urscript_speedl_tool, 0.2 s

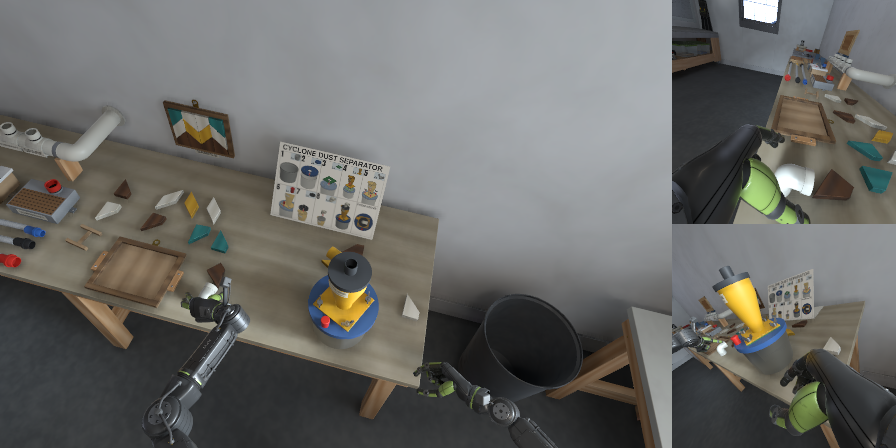R 319 1149 334, -85 53 -4, -5 -1 100, 17, tips 15 24 124, 15 70 125, 6 44 74, -10 41 66, -22 40 59. L -325 1212 608, -11 70 71, 99 0 15, 96, tips 15 12 123, 23 -105 124, 6 -106 125, -10 -41 66, -21 -39 59. Base. Camera 1314, 6 80 60, 100 -7 0

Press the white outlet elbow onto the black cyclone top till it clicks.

speedl(in_tool([0.000, 0.000, 0.000, 0.00, 0.00, 0.00]), a=5) # right
rq_move(209) # right
set_thumb([0.000, 0.000, 0.000]) # right
set_index([0.000, 0.000, 0.000]) # right
set_middle([0.000, 0.000, 0.000]) # right
set_ring([0.000, 0.000, 0.000]) # right
set_little([0.000, 0.000, 0.000]) # right
speedl(in_tool([-0.038, -0.046, 0.065, -0.03, 0.00, 0.03]), a=5) # left
rq_move(42) # left
set_thumb([0.000, -0.033, 0.004]) # left
set_index([0.000, 0.052, 0.002]) # left
set_middle([0.000, 0.049, 0.000]) # left
set_ring([0.000, 0.000, 0.000]) # left
set_little([0.000, 0.000, 0.000]) # left
set_base([0.000, 0.000, 0.00])
